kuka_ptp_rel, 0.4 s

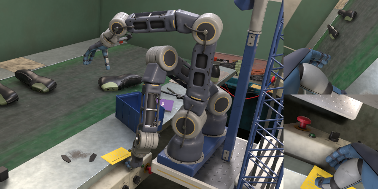R joints -54 50 25 118 -71 54 -14, 425 176 4, 80 -47 -36, -31 18 -93, 35, tips 12 15 105, 17 63 105, 3 63 105, -10 64 102. L joints 9 -8 -6 110 12 43 -22, 604 208 390, 0 0 -100, -100 0 0, 81, tips 13 10 103, 18 -89 104, 3 -89 105, -11 -90 102. Torso joints 429. Camera -236 1283 854, 46 -80 -39, -84 -53 9

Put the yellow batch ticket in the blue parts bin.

R: PTP_REL {A1 1.30, A2 0.10, A3 -1.30, A4 0.45, A5 -1.46, A6 -0.66, A7 -0.56}
R: GRIP(35.5)
